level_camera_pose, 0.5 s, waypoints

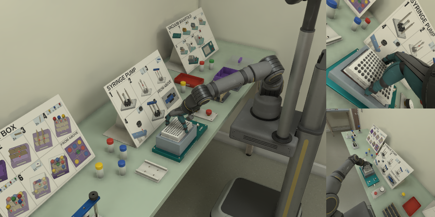R 50 881 1155, 4 100 0, -85 3 52, 78, tips 13 -8 104, 17 82 105, 3 82 105. Base. Camera 974, 0 56 83, 100 1 0
R512720539504600500415503552078t500500500i500500500m500500500 B500500500

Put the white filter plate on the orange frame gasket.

R512721539501600501415500552062t500515503i500489501m500495500
